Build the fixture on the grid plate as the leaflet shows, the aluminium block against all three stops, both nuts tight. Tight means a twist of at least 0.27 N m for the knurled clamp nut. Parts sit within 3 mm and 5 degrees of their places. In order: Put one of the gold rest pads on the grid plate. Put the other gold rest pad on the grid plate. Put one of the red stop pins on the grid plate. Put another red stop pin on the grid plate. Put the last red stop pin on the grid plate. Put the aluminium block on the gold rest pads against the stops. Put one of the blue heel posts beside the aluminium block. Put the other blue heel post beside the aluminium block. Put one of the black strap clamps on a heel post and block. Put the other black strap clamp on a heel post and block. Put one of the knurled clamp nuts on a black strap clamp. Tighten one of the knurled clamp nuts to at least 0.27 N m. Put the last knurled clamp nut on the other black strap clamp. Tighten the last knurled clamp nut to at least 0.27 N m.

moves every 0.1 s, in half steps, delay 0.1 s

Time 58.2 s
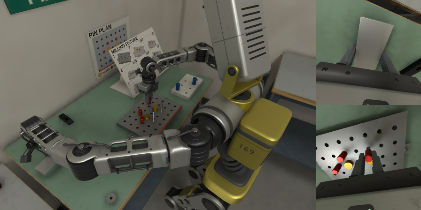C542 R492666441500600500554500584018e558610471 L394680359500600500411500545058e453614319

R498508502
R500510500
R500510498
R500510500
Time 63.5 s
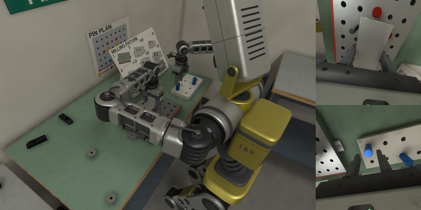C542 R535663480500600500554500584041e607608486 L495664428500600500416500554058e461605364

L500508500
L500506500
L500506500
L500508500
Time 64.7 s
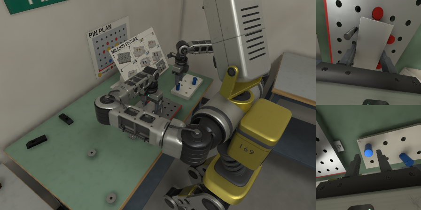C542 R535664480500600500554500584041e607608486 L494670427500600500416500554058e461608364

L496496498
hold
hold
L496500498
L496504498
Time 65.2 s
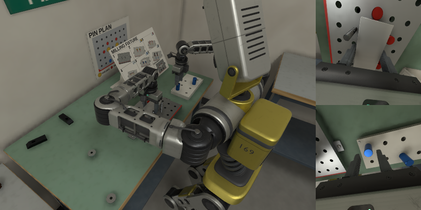C542 R535663480500600500554500584041e607608486 L494670427501600500416500554058e461609363

hold
L496504498500500502518
hold
hold
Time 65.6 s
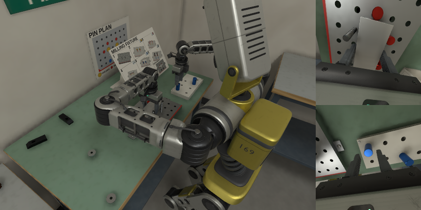C542 R535663480500600500554500584041e607608486 L494671427500600500416500554074e461609363

hold
R500502500
R500514500
R500526500
R500532500
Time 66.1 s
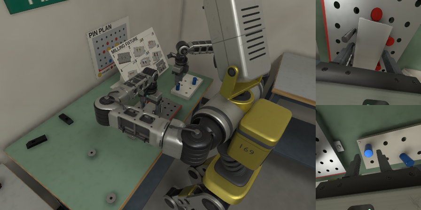C542 R535666480500600500554500584041e607609486 L494671427500600500416500554076e461609363

R500530500
R498518500
hold
R500500500
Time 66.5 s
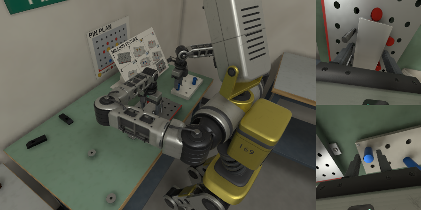C542 R535671480500600500554500584041e606610486 L494671427500600500416500554076e461609363

R500500500500500500460
R500500500500500500460
R500500500500500500473
hold
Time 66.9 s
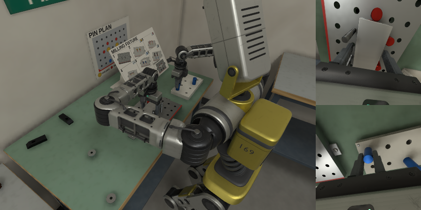C542 R535671480500600500554500584023e606610486 L494671427500600500416500554076e461609363

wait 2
R500484500 L498484500
R500468498 L498466498
R497458490 L497442494
R496458476 L493424487500498500500
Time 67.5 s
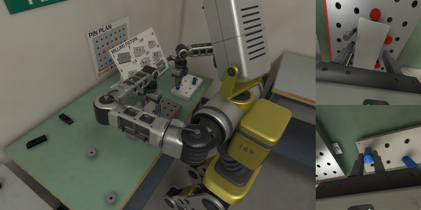C542 R535667480500600500554500584023e606609486 L493667427500600500416500554076e461607363

R492470451 L481422469500494500500e489456469
R490488425 L470432450500490500500
R488498405 L458452433500484500500
R487500397 L449472420498478500500
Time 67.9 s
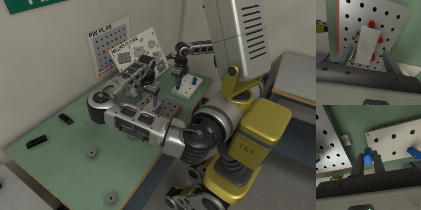C542 R533661470500600500554500584023e603607486 L489651421500600501414499550076e458599355

R481500395 L447482414500478498500
R475500396 L444484412500478500500
R467498398e416492485 L444486412498478500500e496494402
R462498403 L445486414498478500500
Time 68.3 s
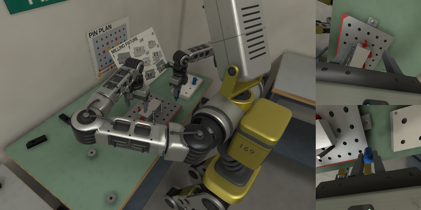C542 R529662447500600501554499584023e590607485 L478646402500600501406499535076e453599334

R454498406 L452490426500482500500
R448498408 L463496443500486500500
R442498411 L477506464
R441498415 L490516483498498500500
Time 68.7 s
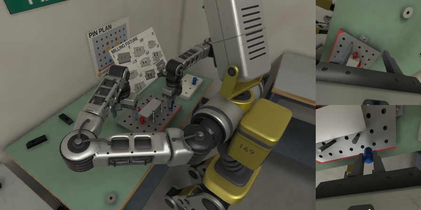C542 R519661426501600500554499584023e569606478 L467644386500600501402499522076e454599315

R450500428 L496514494
R461502445 L498504498
R475510466
R489518483
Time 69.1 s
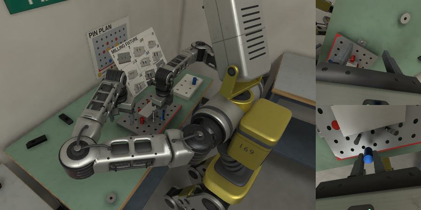C542 R508662410501600500554499584023e552607467 L466646384500600500402500521076e455600313

R498514496
R500504500
hold
hold
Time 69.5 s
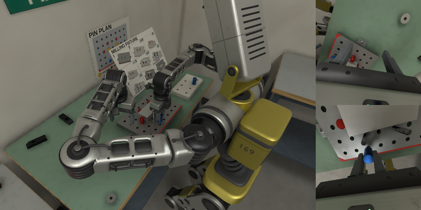C542 R506664408500600500554500584023e551608465 L466646384500600500402500521076e455600313

R500500500
R500504500
R500508500
R500510500
R500510500
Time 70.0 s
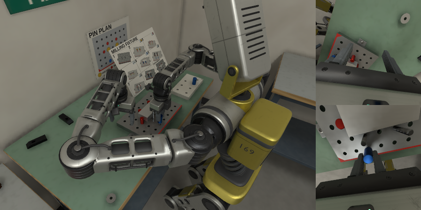C542 R506666408500600500554500584023e551609465 L466646384500600500402500521076e455600313

R500510500
R500510500
R500510500
R500510500
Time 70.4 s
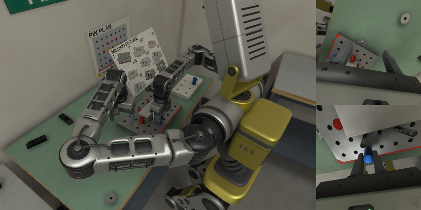C542 R506669408500600500554500584023e551610465 L466646384500600500402500521076e455600313

R500510500
R500510500
R500508500
hold
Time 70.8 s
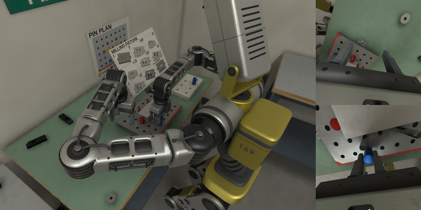C542 R506670408500600500554500584023e551611465 L466646384500600500402500521076e455600313

hold
R500500500
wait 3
R500500500500500500515
R500500500500500500513
hold
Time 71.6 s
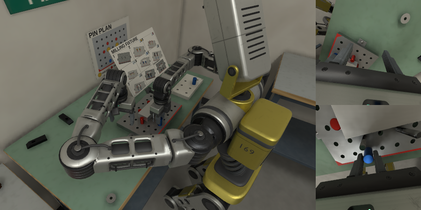C542 R506670408500600500554500584038e551611465 L466646384500600500402500521076e455600313

hold
R500498500
R500486500
R500470500
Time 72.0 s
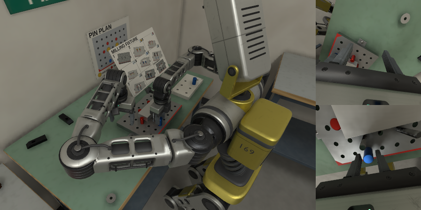C542 R506670408500600500554500584036e551611465 L466646384500600500402500521076e455600313

R507450509
R514434525
R528440548500502500500
R544460570500506500504
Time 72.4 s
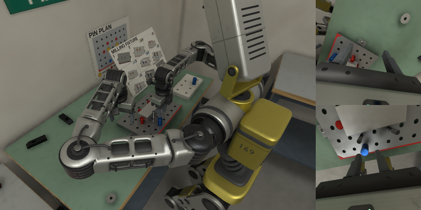C542 R509658412500600500554500584036e553606467 L466646384500600500402500521076e455600313

R553482584500508500500
R556494590500508500500
R558500593500508498500
R560502593500508498500
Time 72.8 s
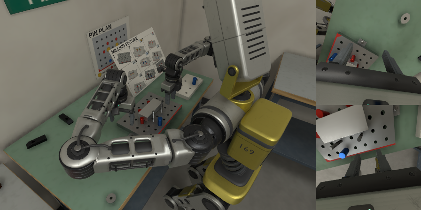C542 R520654430499600500559501581040e570604479 L466646384500600500402500521076e455600313

R560502591500508498500
R560500591502510500504
R560502591502510500500
R558504593500508498500e601500503
